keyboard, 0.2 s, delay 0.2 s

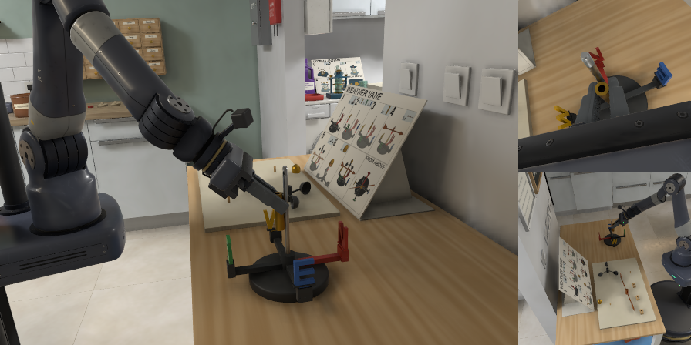R 21 252 628, 76 65 0, 0 -1 -100, 14. Base. Camera 399, -2 30 95, 100 5 0

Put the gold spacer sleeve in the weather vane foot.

> f15 x14
